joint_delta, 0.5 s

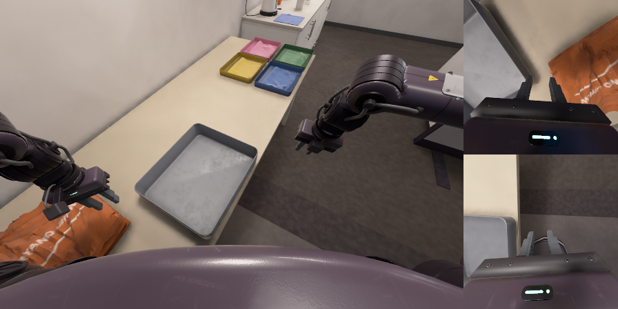R joints 116 61 -112 123 -75 -3 -7, 455 -239 214, 26 1 -97, -36 -92 -11, 26. L joints 21 113 -27 137 -70 16 -26, 284 355 191, -5 -9 -100, -41 91 -6, 35. Torso joints 749. Base. Head 0 55. Camera 126 1 654, 57 0 -82, 0 -100 0

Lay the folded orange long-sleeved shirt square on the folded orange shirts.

R501501501501499501500500 L151452808525532437828503 B500500500 E501500
